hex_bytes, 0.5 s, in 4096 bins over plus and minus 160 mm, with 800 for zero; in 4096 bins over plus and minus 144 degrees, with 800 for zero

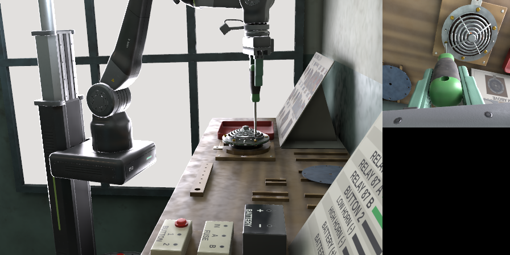R 175 154 1181, 0 100 0, -14 0 99, 31. Base. Camera 378, -1 23 97, 100 4 0

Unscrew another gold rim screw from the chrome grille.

81A8227FF8038044B5CE2800800800
